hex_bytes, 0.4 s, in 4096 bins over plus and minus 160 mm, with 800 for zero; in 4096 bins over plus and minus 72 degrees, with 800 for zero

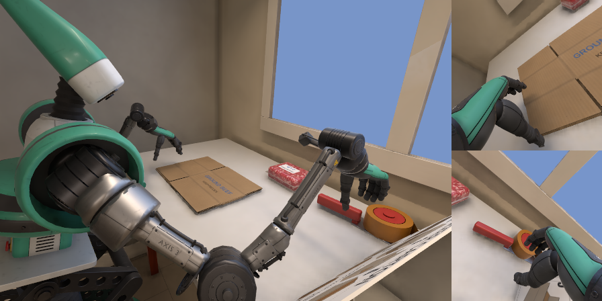R 330 310 498, 14 99 8, 85 -16 51, 57, tips 15 11 125, 22 85 125, 4 81 125, -12 79 121, -28 81 110. L -246 358 919, 0 100 0, -77 0 -64, 96, tips 15 12 123, 21 -106 124, 4 -106 125, -13 -107 122, -28 -104 102. Base. Camera 435, 0 34 94, 100 -1 0

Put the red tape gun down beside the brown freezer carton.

8008008008008008000008076527237F698074A802A14735809A2673B7DD9EE6E0800800800800800800000800800800800800800800800800800800800800800800800800800
